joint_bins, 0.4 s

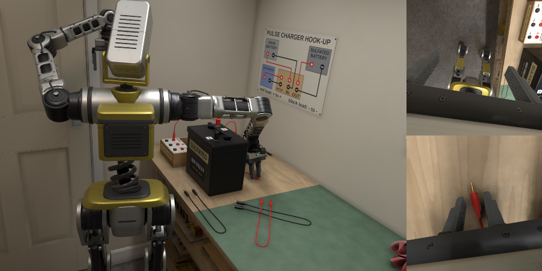R joints 80 85 -122 77 -91 64 -30, 243 -608 15, -28 -12 -95, -42 91 0, 30. L joints 123 21 -81 82 120 -113 69, 397 72 484, 0 0 -100, 0 -100 0, 110. Torso joints 442. Base. Camera -1110 -7 754, 91 -22 -35, -20 -98 7

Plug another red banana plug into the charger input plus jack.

128 128 128 128 128 128 128 1 128 128 128 128 128 128 128 255 128 128 128 128
